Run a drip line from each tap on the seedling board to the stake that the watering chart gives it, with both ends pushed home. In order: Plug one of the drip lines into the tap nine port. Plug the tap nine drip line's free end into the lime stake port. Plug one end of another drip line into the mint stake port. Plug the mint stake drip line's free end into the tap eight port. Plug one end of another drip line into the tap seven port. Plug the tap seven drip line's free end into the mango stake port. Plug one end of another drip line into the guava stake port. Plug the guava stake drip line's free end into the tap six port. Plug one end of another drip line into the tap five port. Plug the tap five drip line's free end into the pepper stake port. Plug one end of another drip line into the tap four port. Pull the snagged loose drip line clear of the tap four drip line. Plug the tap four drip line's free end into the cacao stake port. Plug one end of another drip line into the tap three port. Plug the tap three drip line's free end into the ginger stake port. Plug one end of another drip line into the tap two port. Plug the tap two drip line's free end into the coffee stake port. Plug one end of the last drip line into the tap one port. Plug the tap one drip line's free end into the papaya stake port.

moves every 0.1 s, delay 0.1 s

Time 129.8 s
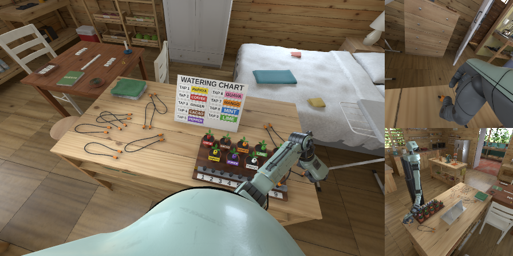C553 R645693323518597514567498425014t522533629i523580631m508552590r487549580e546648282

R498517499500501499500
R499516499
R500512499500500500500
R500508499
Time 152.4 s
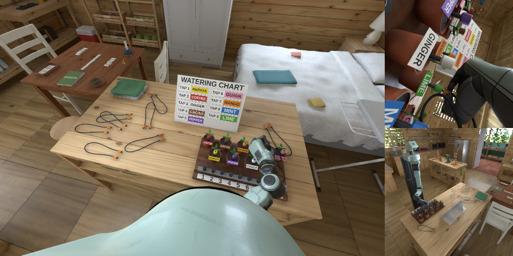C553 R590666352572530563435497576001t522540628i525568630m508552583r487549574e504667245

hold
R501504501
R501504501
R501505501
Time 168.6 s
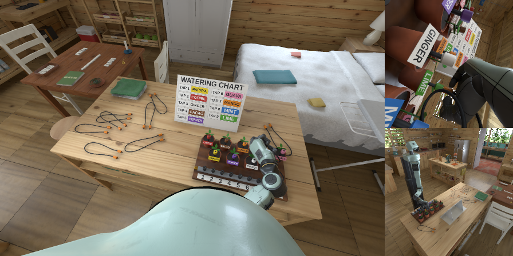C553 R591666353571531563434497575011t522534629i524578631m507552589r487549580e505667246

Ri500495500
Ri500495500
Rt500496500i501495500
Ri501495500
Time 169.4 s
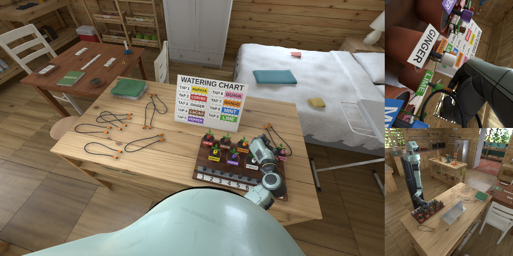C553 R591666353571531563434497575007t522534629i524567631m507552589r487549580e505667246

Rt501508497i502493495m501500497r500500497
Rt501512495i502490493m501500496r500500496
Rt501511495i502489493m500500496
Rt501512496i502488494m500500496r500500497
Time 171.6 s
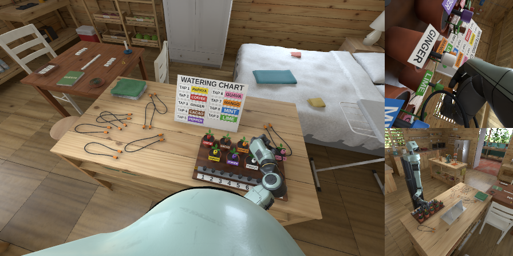C553 R591666353571531563434497575009t522536629i524577631m508553585r486549579e505667246

hold
hold
R499500499
hold
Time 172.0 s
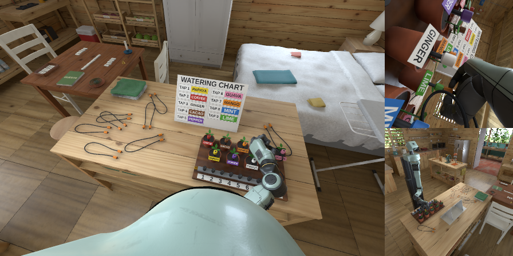C553 R591666353571531563434497575009t522536629i524576631m508553590r486548580e505667246

R499500499
hold
hold
hold
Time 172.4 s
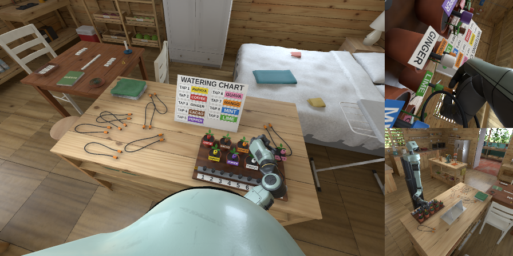C553 R590666352571531563434497575009t522536629i524576631m508553590r486548580e504667246

hold
Rt500503500i500496500
Rt500504500i501495500
Rt500504500i501495500
Rt500498500i501495500
Ri500495500
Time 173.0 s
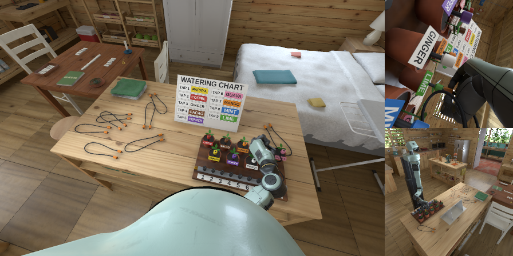C553 R591666352571531563434497575004t522539629i524571631m508553590r486548580e504667246

Rt500501499i500498499m500500499
Rt501508497i501493496m500500497r500500497
Rt501514494i502489493m500499496r500500496
Rt501514494i502488493m500500496
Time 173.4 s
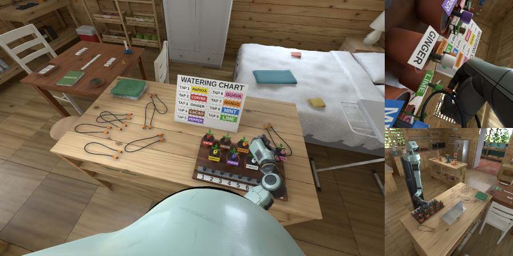C553 R591666353571531563434497575003t522539628i524568630m508553588r486548578e504667246

Rm500500496r500500497
Rm500500496r500500497
Ri502488494m500500496r500500497
Rt502513495m500500496r500501497
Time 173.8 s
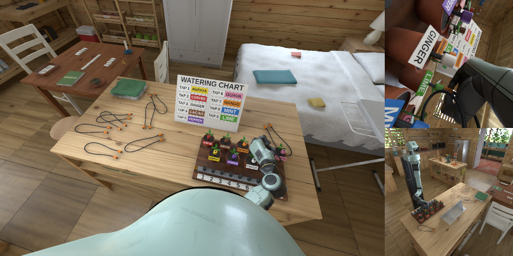C553 R591666353571531563434497575001t522540628i524568630m508553583r486548574e504667246

Rm500500496r500501497
hold
Rm500500497r500501497
hold
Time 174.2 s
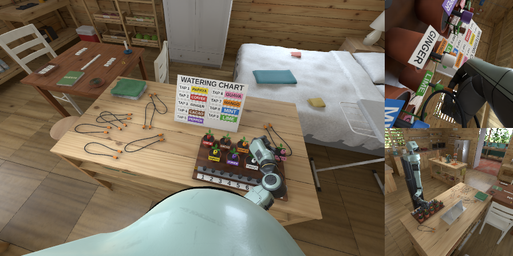C553 R591666353571531563434497575001t522540628i524568630m508553578r486549570e504667246

Ri503487493m500501498r500501498
hold
Rm500501499r500501499
hold
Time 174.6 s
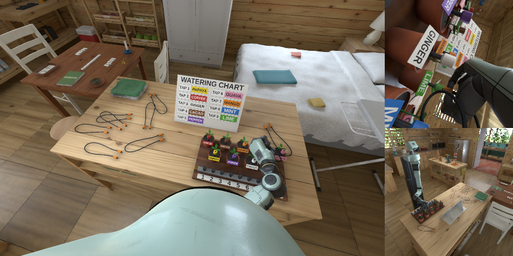C553 R591666353571531563434497575001t523540628i527568630m508554576r486551568e504667246

R500502499
R500503499
R500504499
R500505499
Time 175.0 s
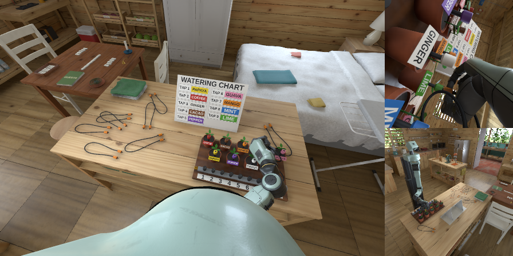C553 R591666353571531563434497575001t522540628i527568631m508554576r486551567e505667246

R500506499
R500506499
R499507499
hold
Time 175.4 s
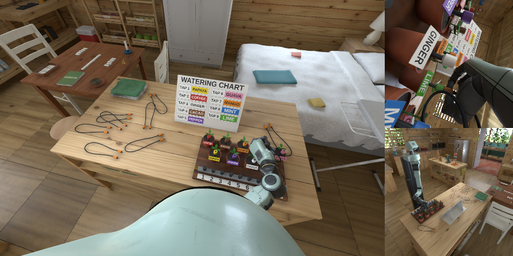C553 R591667353571531563434496575001t521541628i527568631m508554576r486551567e505667246

R500507499
R500508499
hold
R500509499
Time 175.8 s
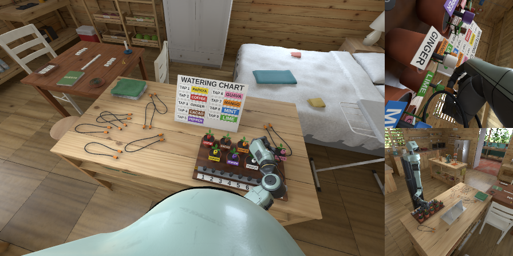C553 R591667353571531563434496575001t520541628i527569631m508554576r486551567e505667246

hold
hold
R499506499
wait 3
R499506499500500500500
R499507499502500502500
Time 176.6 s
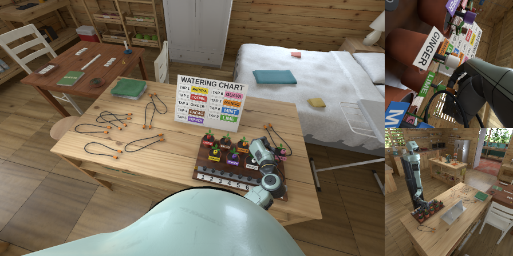C553 R591668353571531563434497575001t520541628i527568630m508554576r486551567e504667246

R499507499503500503500
R500507499503500503500
R500507499503500503500
R500508499503500503500
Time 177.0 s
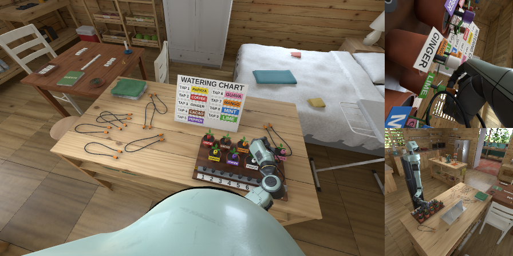C553 R591668353570531564435491575000t519541628i527568630m508554576r486551567e504667246

R499508499504500503500
R499507498504500503500
R499507498503500503500t505512495
R499507498503500503500
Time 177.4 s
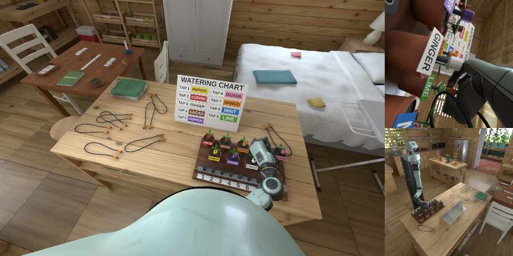C553 R591668353569531566436483575000t519542628i527568630m508554576r486551567e504667245

R498508498504499503500
R498508498504499503500
R498508498503500502500
R498508499502500502500
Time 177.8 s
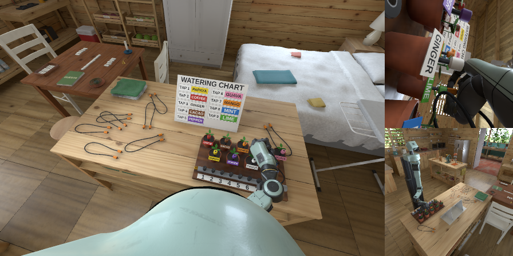C553 R591669353567530568436476573000t518543627i527568630m508554576r486551567e504667245

R498508499502500502500
hold
hold
hold
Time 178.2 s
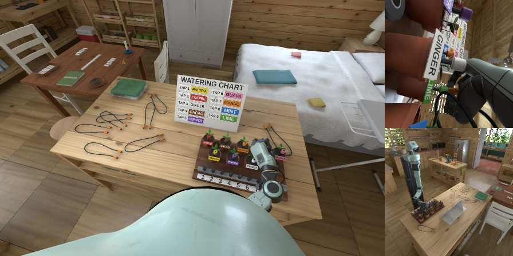C553 R592669353567530568437473573000t518543627i527567630m508554576r486551567e504667245

hold
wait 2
Rt506511495i500487493
R497504498500499500500t506510496i500488494m500500501r500500501
R497502498t505503499i499496497m500499506r500498505
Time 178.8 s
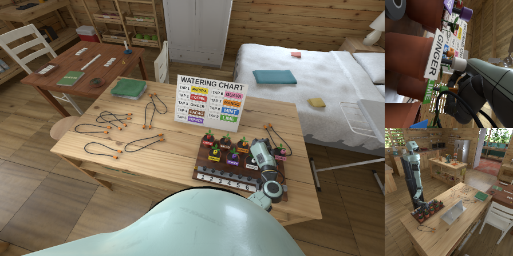C553 R592669353567530568437473573000t518543627i527567630m508554576r486551567e504667245

R497501498t504494502i498506499m500498509r500500508
Rt504491503i498511500m500500507r500498510
Rt503492502i498511500m499501509r500498508
Rt502494500i497507500m499500509
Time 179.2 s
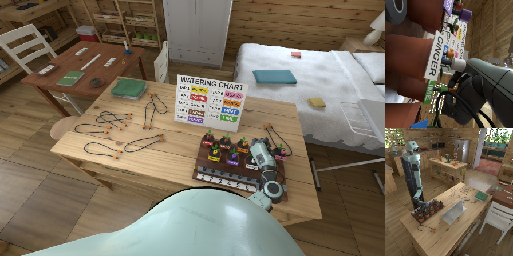C553 R591669352566530569437473573006t521538629i525573630m508553583r486550576e503667245

Rt500498499i498501500m499500509r500500501
Rt500501499
hold
R501500501m500500502
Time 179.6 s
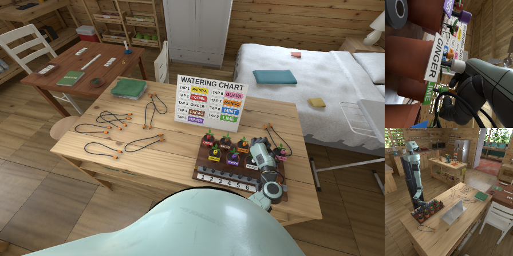C553 R591669352566530569437473573014t523533629i523579631m507552592r486548580e503667244

Rm500500501
Rm501500500
R501501501
Rm500500499
hold
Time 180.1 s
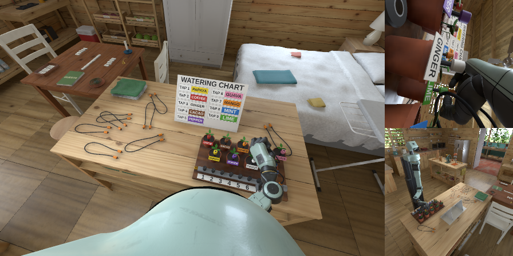C553 R591669352566530569437473573012t523534629i523579631m508552592r486549580e503667245

R501499500499500501500m500500499
R501496500497500501500m500500498
R501493501495499502500
R501491501493499503500
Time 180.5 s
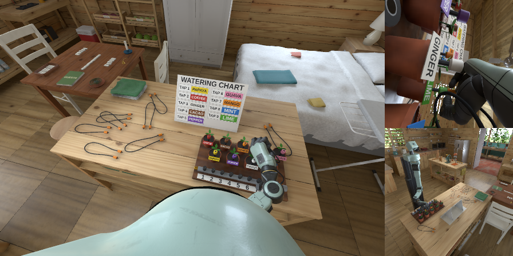C553 R591669352566532568437474573012t523534629i523578631m508553591r486549580e504667245

R501491501491499504500m500500499
R500493501489498505500
R500494501489498506500
R500495501489499506500
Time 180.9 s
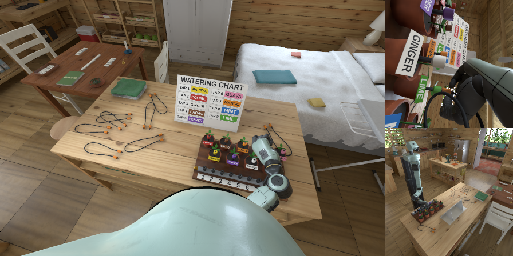C553 R591666353563544564437480575012t523534629i523578631m508553589r486549580e509667248

R500495501488499505500
R500495500488499505500
R500496500489499506500
R501496501489499506500
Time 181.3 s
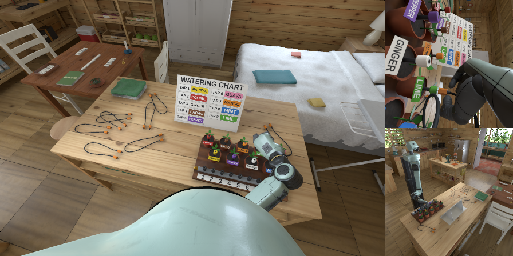C553 R591664353557560556437488577012t523534629i523578631m508553589r486549580e516666253

R501496501490499505500
R501497501492499504500
R500497500494499503500t499500499
R500498500496499502500
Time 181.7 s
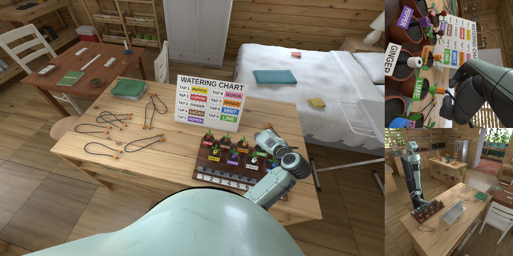C553 R591663352552571547437495577012t523534629i523578631m508553589r486549580e523663259

hold
R500499500499500501500
Rt500501500
hold
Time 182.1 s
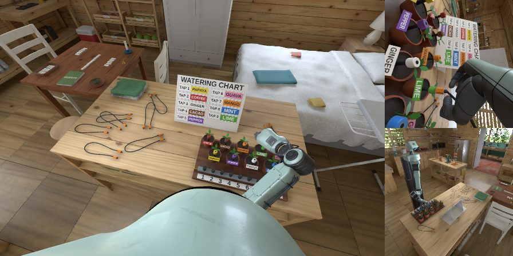C553 R591663352550574545436496577012t522534628i523578631m508553589r486549580e526662261

hold
hold
R499500500
hold
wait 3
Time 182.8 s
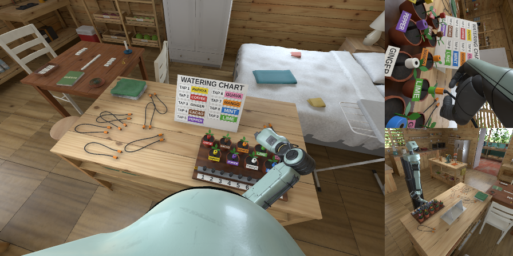C553 R591663352550574545436496577011t522535629i523578631m508553589r486549580e526662261

R499501500t500503500i500496500
R498502500t500504500i501495500
Rt500504500i501495500
R500501500i501495500
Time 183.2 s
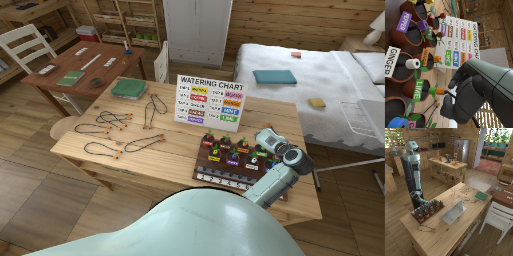C553 R590663352550574545436496577007t522537629i524574631m508552589r486549580e525663261

Rt500502500i500495500
Rt500502500i500495500
Rt500502500i500495500
Rt500504500i501494500
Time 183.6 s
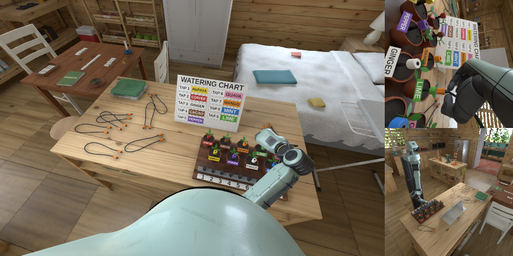C553 R591664352550574545436496577002t522540629i524569631m508552589r486549580e525663261

Rt500504500i501494500
Rt500505500i500500499
Rt501505500
hold
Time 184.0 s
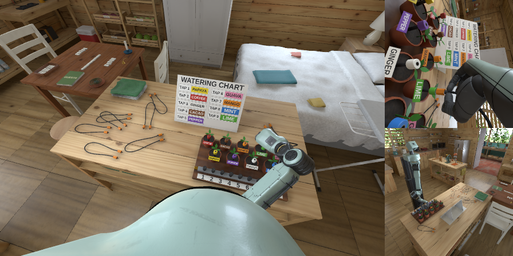C553 R591663352550574545436496577000t522543629i525566631m508553589r486549580e525663261

Rt500505500
Rt500501500
Rt501502498i501497498
Rt501503498i501495498m500500496r500500497
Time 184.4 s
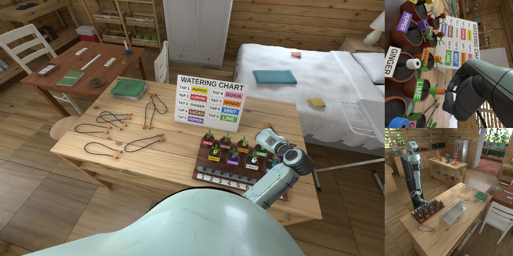C553 R591663352550574545436496577000t522545629i524568631m508553589r486549580e525663261

Rt501503498i501496498
Ri500497499m500500496r500500496
Rm500500496r500500497
Rm500500496r500500497
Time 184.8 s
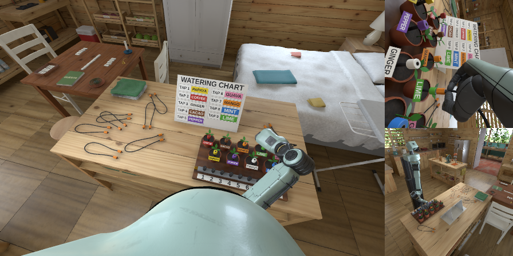C553 R591664352550574545436496577000t522545629i525567631m508553585r486549576e525663261

R500501500m500500496r500501497
R500503500
Rm500500498r500501498
R500504500t501504498i501496498m500500498r500501498
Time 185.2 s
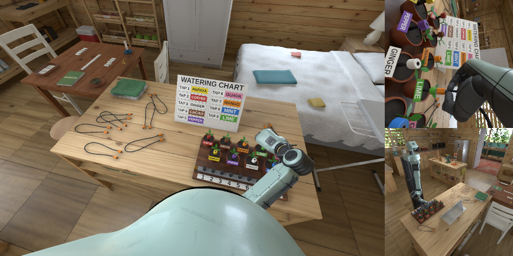C553 R591664352550574545436496577000t522545628i525567630m508553581r486550572e525663261

Rm500500497r500501497
R500505500t501505498i501495498m500500497r500501497
R500505500t501506498m500500497
R500506500i501494498m500501497r500501498
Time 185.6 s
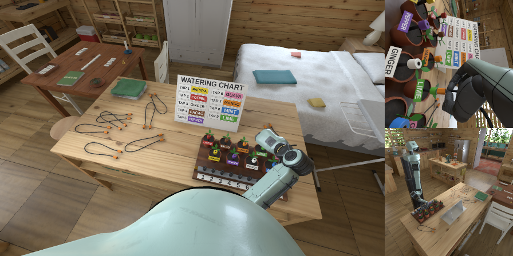C553 R591664352550574545436496577000t522545628i525566630m508553578r486551569e525663261

R500506500
R500506500
R500507500
R500508501
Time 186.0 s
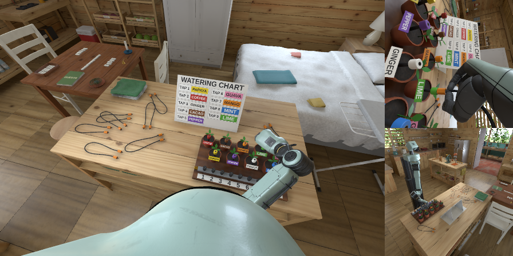C553 R591665352550574545436496577000t522545628i525566630m508555576r486552567e525663261

R500509501
R500510501
R500511501
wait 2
R500511501
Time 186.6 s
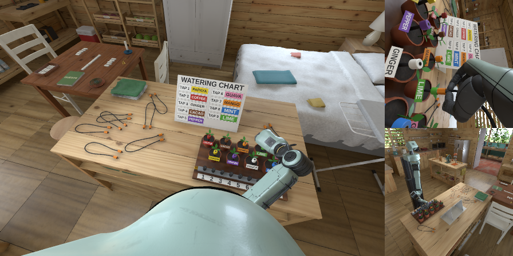C553 R591665353550574545436496577000t522545628i525566630m508554576r486552567e525663261

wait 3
R500508501t501506498i501495498
R501504501t501501499i500500499m500499503r500499503
R501501501t500494500i499508500m500499507r500499506
R500499501t500488503i498512501m500499511r500497511
R500498501t500488502i498512501m500499505
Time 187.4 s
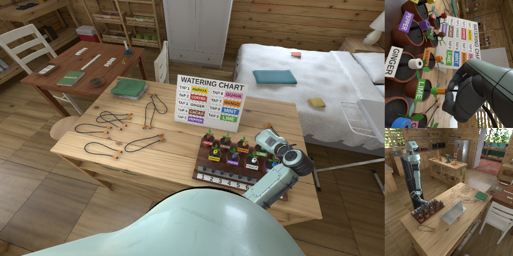C553 R591665352549575545436496577000t522544627i525568629m508553579r486551570e525663261

R500498500m500500503
Rt500498499i500502500m500500504r500500502
hold
hold
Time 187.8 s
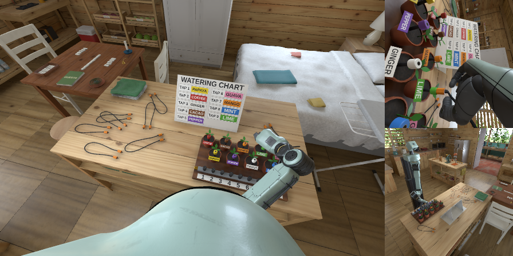C553 R591664352550574545436496577015t522532629i523580630m508553586r486549579e525663261

Rt500501500
R499499500
R496496498
R492493496
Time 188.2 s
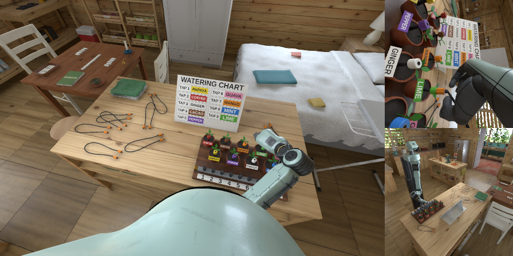C553 R591664352550574545436496577014t522533629i523580630m508553589r486549580e525663261

R488488494
R484483493
R481477494
R479472497t501500499
